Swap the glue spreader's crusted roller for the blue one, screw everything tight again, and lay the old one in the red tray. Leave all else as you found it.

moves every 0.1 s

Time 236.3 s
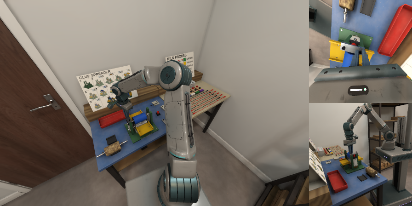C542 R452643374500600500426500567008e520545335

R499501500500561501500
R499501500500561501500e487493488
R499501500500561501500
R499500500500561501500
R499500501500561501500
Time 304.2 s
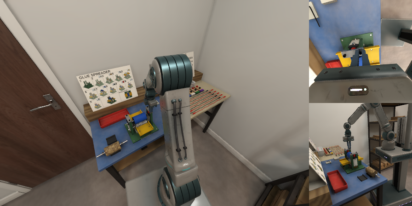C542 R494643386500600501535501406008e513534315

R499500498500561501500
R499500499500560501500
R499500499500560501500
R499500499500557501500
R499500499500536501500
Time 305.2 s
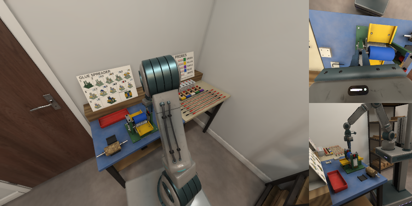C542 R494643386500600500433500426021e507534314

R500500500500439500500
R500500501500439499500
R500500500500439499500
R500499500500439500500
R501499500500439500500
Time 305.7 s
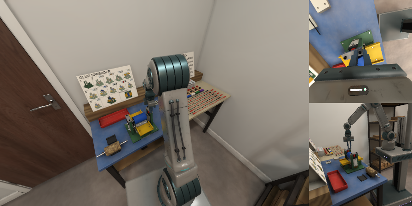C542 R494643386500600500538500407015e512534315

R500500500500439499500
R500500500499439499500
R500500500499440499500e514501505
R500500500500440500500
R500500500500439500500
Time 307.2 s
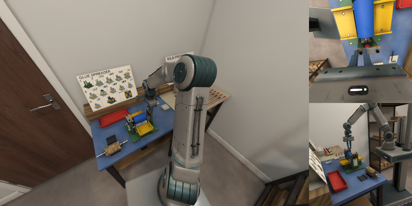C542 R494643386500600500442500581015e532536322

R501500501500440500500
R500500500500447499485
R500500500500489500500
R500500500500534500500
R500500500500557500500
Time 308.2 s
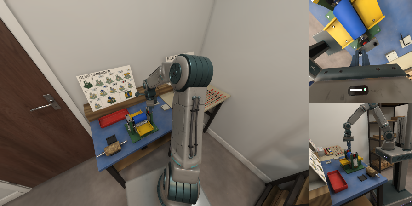C542 R494643386500600500509500600008e527535320

R501500499500561501500
R501500499500560501500
R500500499499560500500
R500500498499561500500
R500500498500561501500
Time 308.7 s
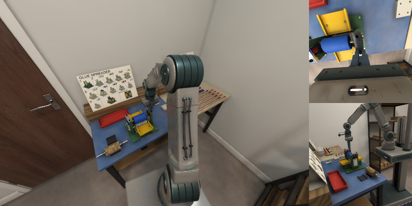C542 R494643386500600500594500535008e520534318

R500500498500561501500
R500500498499561501500
R500500498499561501500
R500500498500560501500e493500498
R500500499500560500500
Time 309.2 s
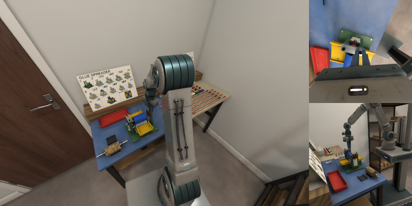C542 R494643386500600501572500431009e515534316

R500500499499561501500
R501500499500561501500
R501500499500561500500
R501500499500561500500
R500500498499561500500
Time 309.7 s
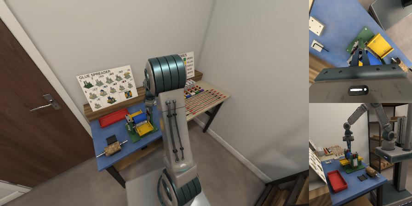C542 R494643386500600500469500405009e509534314

R500500499500557500500
R499500499500536500500
R500500499500514500500
hold
hold
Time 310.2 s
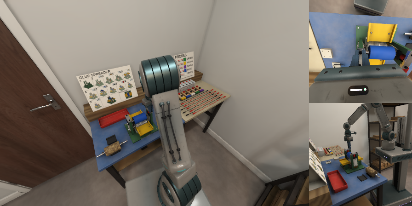C542 R494643386500600500424500436008e506534314

R500500499500499500514
R500500499500499500507
hold
hold
R500499500500496500500
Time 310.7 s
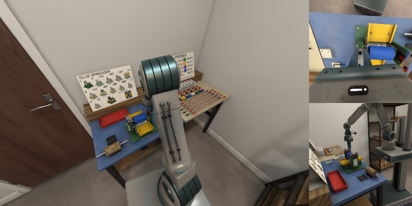C542 R494643386500600500424500435015e506534314

R499492501500477500500
R499485502500456500500
R499488503500445500500
R498495504499443499500
R497500505499442499500
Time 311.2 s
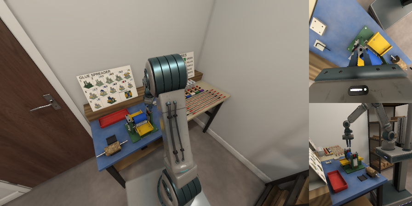C542 R494638387500600500489500401015e510533314

R497501505500442500500
R498500504500442500500
R497500504500442500500
R496500505500442499500
R497500505500442499500
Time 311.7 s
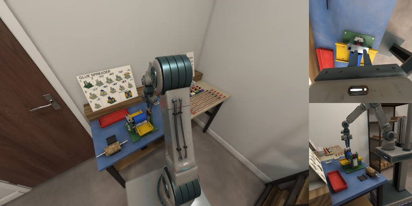C542 R492639389500600500582500443015e514534317

R497500505500442500500e512503508
R498500505500443500500e513503509
R498500505500443499500
R497500504500442499500
R497500504500442499500
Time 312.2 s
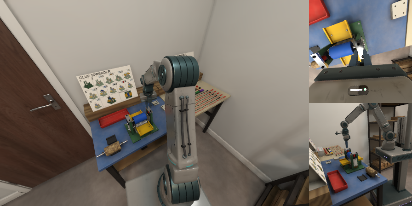C542 R490639392500600500590500544015e520536321

R497500505499442500500
R497500505499442500500
R497500505500442499500
R497500504501442499500
R497500504500443500500
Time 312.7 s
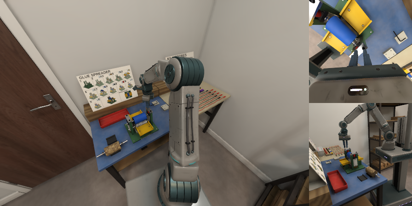C542 R489639394500600500504500600015e525538326

R497500505500443500500
R498501505500442500500
R498503504500442499500e517509512
R498505503500443499500
R499507502500450500500
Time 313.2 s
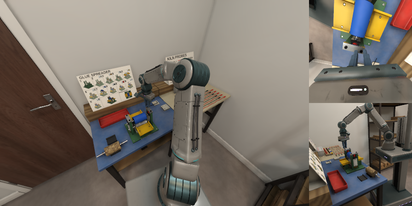C542 R487640396500600500414500552015e533542331

R499508501500459500500
R500506500500476500500
hold
hold
hold
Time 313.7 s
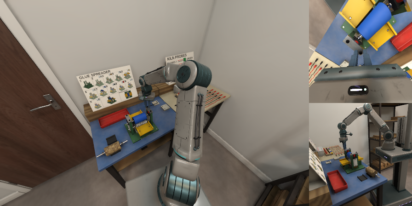C542 R487642397500600500401500515015e536544334

R500500500500500500485
hold
hold
hold
R500500500500514500500
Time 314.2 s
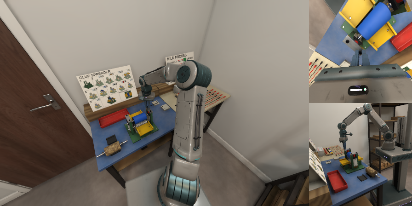C542 R487642397500600500401500515008e536544334

R500500500500537500500
R500501500500554500500
R500501500500560501500
R500502500500561501500
R501502499500561500500
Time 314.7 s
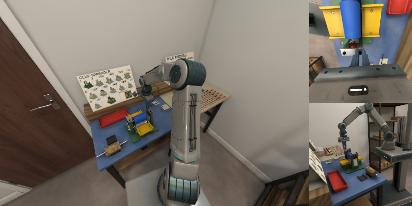C542 R487642397499600500452499588008e528542331

R501502499500561500500
R501502499500560500500
R501502499499560500500
R501502499499561501500
R501502499499561501500
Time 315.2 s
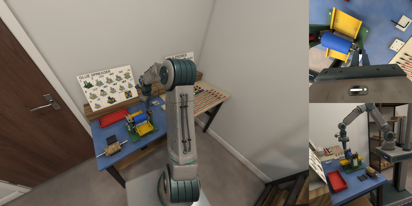C542 R487642397500600500558500581008e520540327

R501502498499561500500
R500502498499561500500
R500502498500560500500
R500503498500560500500
R500503498499561501500
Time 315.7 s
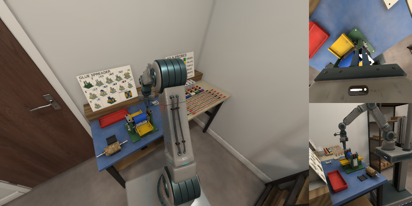C542 R487642397500600501598500483008e512539325

R500503498499561501500
R500503498499560501500
R500503498499560500500
R500503498499561500500
R500503498500561500500e489502498
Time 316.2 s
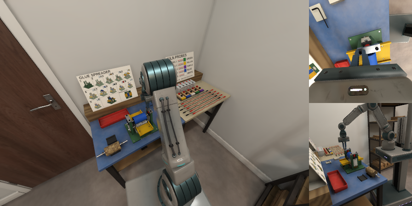C542 R487642397500600500527500404008e505539323

R500503498500561500500
R500503499500560501500
R500503499499560501500
R500503499499547500500
R500503499500524500500
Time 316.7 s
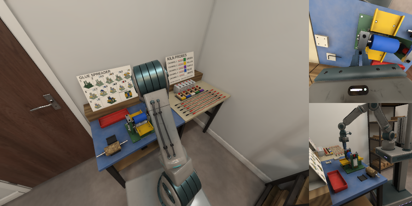C542 R487642397500600500430500429008e499540321

hold
hold
R500500500500500500500
hold
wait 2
R500501500499474499514
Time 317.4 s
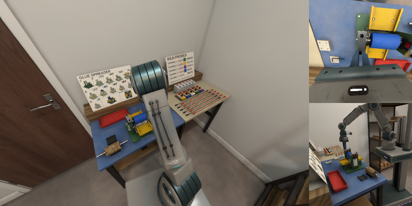C542 R487642397499600501425500434008e498540320

R500502499499449499508
R500502499499439499500
R500500499500439500500
R500499500500439500500
R500500500500440500500
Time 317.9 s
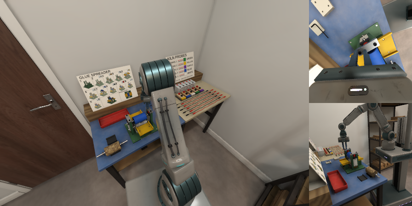C542 R487643397500600500519500402016e505539323

R500500501500440499500
R500500500500439499500
R500500500500439500500
R500500500499439500500
R500500500500439499500
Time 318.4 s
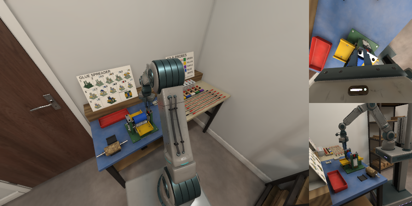C542 R487643397500600500597500475016e512539325

R500500500500440499500
R500500500500440500500
R500500500500439500500
R500500500500439499500
R500500500500439499500
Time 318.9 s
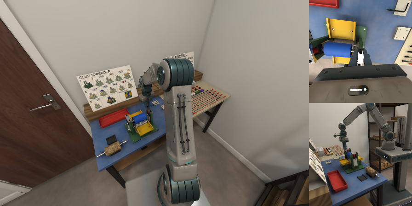C542 R487643397500600500565500576016e519540327

R500500500500440499500e518504507
R501500500500440499500
R501499500500439499500
R500500500499439500500
R500500500499440500500
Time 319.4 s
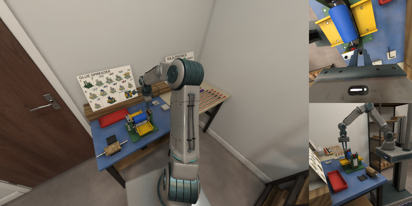C542 R487643397500600500459500591016e528542331

R500500500500440499500
R499500500500439499500
R499500500500447500484
R501500500500489501500
R500500500500534501500
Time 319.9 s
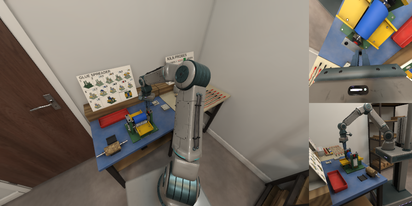C542 R487643397500600500405500531009e534544333

R500500500500557500500
R501500500500562500500
R501500500500562500500
R501500500500561500500
R501500499500561500500
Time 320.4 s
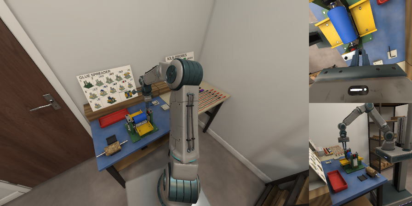C542 R487643397500600500484500599008e525541330

R501500499500561500500
R501500499500561500500
R501500499500561500500
R501500498500560501500
R501500498500560501500
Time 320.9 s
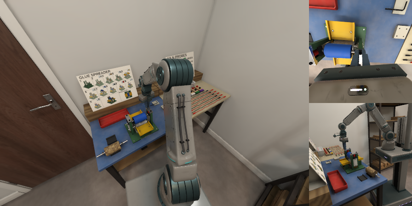C542 R487643397500600501582500557008e517539326

R501500498499561501500
R501500498499561500500
R501500498499561500500
R500500498499561501500
R500500498500561501500
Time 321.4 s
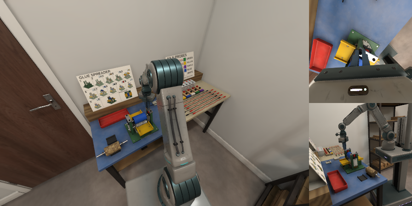C542 R488643397500600500587500450008e510539324

R500500498500560500500e489500497
R500500498500560500500
R500500498500561501500
R499500498500561501500
R499501498500561501500
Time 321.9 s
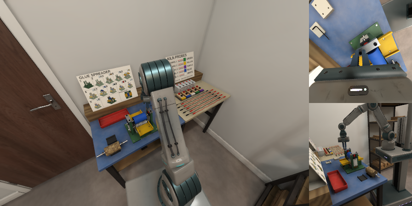C542 R488643397500600500493500400008e503540322

R499501499500561501500
R499501499500556501500
R499500499500535500500
R500500499499513500500
hold
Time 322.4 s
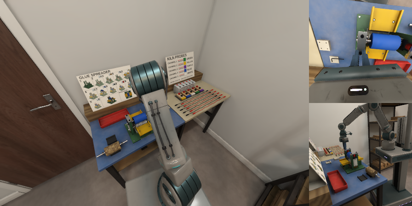C542 R487643397500600500426500433008e497541321

R500500499500500500500
hold
hold
R500500500500475500514
R500500500499450500507
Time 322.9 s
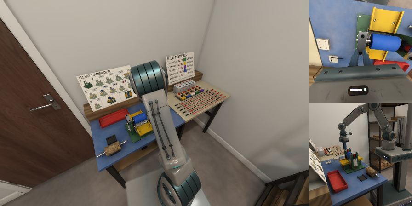C542 R488643397500600500435500424022e499540321

R500500500499439499500
R500500500500439500500
R499499500500439500500
R500499500500439500500
R500500500500439500500
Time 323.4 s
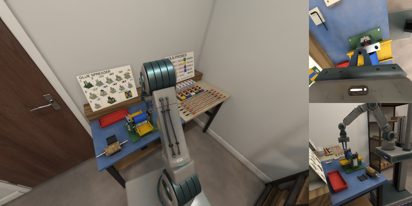C542 R487643397500600500541500409015e506539323

R500500500500440499500
R501500500500440499500
R500500500500439500500
R500500500500439500500
R500500500500439499500
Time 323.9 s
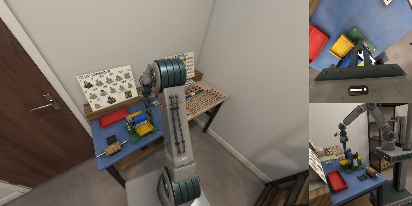C542 R487643397500600500600500497015e513539325

R500500500500440499500
R500500500499440499500e517502506
R500500500499439499500
R501500501500439500500
R500499500500439500500
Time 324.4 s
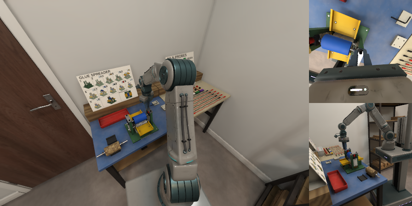C542 R487643397500600500546500589015e521540328

R500499500500440499500
R500500500500440499500
R500501500500439500500
R500500500500439500500
R500500500500439499500
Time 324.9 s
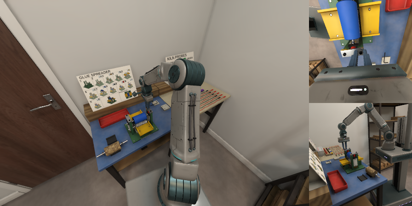C542 R487643397500600500440500580015e529542331

R500500500500439499500
R500500500500448500484
R501500500500490500500
R500500500500534500500
R500500500500557501500
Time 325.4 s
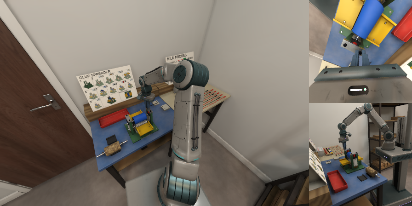C542 R487643397500600500412500548008e532543333

R500500500500561501500
R501500500500561500500
R501500499500561500500
R501500499500561500500
R501500499500561500500
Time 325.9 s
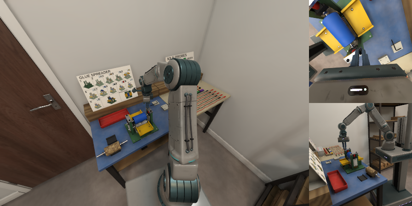C542 R487643397500600500506500600008e523540329

R501500499500561500500
R501500499500560501500e489498496
R501500499500560501500
R501500498499561501500
R501500498499561500500
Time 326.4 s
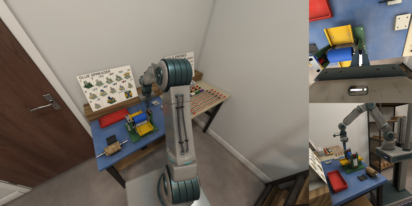C542 R487643397500600501593500537008e516539326

R500500498499561500500
R500500498500561500500
R500500498500561501500
R500500498500560501500
R500500498499560501500
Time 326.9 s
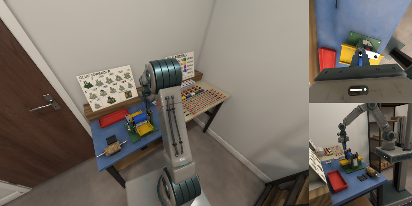C542 R487643397500600501574501433008e509539324

R500501498499561501500
R500501498500561501500
R500501498500561500500
R500501499499560500500
R500501499499560500500
